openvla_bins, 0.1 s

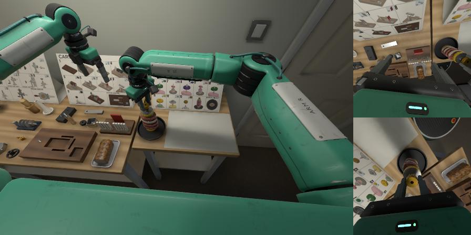R -140 -54 586, 0 62 79, -56 65 -51, 32. L -357 -183 574, 0 62 78, 91 32 -25, 110. Base. Head 5 52. Camera 622, 0 -62 -79

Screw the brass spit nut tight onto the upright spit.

128 128 128 128 148 154 67 128 128 128 128 128 128 255 128 128 128 128 128
